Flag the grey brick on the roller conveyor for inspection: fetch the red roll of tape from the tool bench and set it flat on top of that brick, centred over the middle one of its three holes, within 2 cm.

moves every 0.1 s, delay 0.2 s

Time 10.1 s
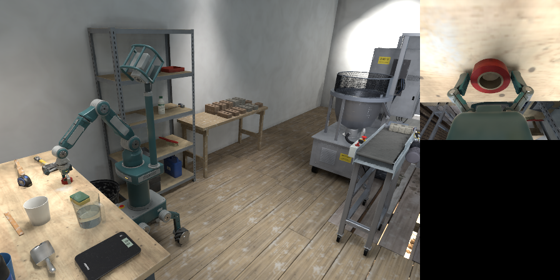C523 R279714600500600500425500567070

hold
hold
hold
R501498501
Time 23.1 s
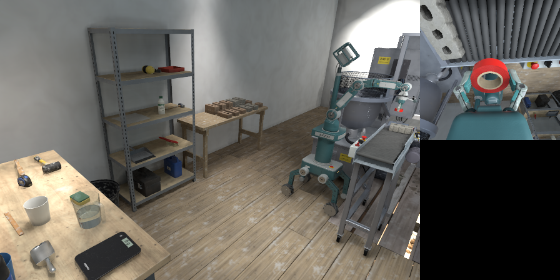C523 R911652797500600500429500430059

R530519520
R536522523
R539524525
R541525526
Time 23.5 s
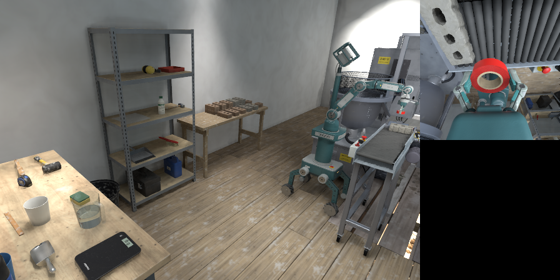C523 R924661806500600500429500430059

R540526526
R536531523
R529536519
R519536512
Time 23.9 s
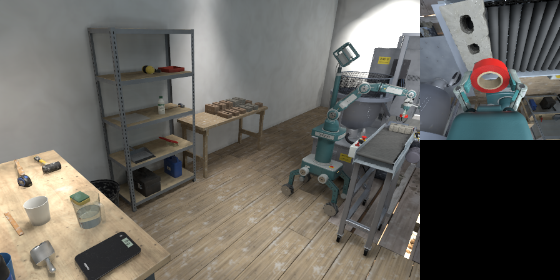C523 R942673817499600500429500430059

R510534507
R503528503
R499522501
R498513500
